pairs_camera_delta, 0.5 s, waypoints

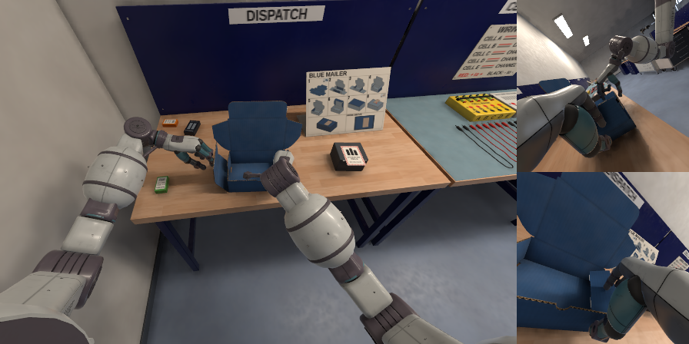R 87 9 810, 7 44 89, 28 -87 41, 50, tips 21 10 153, 22 106 154, 9 54 93. L -200 -29 807, 46 57 68, -89 33 32, 9, tips 22 -37 153, 23 -78 155, 8 -54 93. Base. Camera 695, 0 -65 -76

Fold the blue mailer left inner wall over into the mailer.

R: position x=+4 y=+7 z=+8 rotation rx=-2.0 ry=-0.1 rz=+0.7 grip=-4 thumb thumb_x=+0 thumb_y=-1 thumb_z=+0 index index_x=-1 index_y=-7 index_z=+0 middle middle_x=+0 middle_y=+0 middle_z=+0 | L: position x=+76 y=-1 z=+7 rotation rx=+0.5 ry=+7.3 rz=-6.4 grip=+1 thumb thumb_x=+0 thumb_y=+0 thumb_z=+0 index index_x=+0 index_y=-1 index_z=+0 middle middle_x=+0 middle_y=+0 middle_z=+0 | base forward=+0 left=+0 turn_left=+0.0
